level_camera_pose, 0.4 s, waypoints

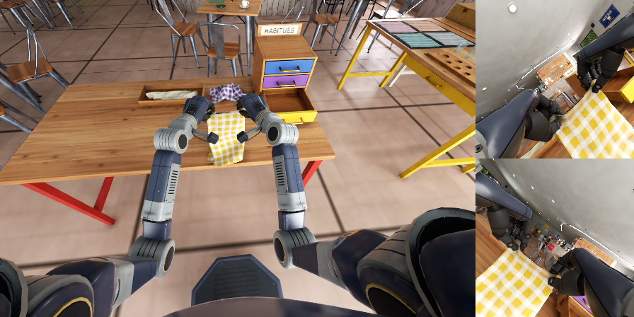R 15 440 534, -28 75 60, -32 -67 68, 0, tips 17 45 124, 22 59 125, 5 53 127, -12 46 121, -27 51 110. L -105 439 524, 18 75 64, -20 66 -72, 0, tips 17 -45 122, 25 -56 126, 4 -52 124, -12 -48 121, -28 -49 110. Base. Head -6 54. Camera 662, 0 81 58, 100 0 0
R504610383472575560468433568000t500500500i500500500m500500500r500500500l500500500 L474610381518575564480566428000t500500500i500500500m500500500r500500500l500500500 B500500500 E500500

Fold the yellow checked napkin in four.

R503617392473576559468435569001t502526487i498486494m500489494r500501500 L473617389517577562480564426000t501481491i495517493m500506497
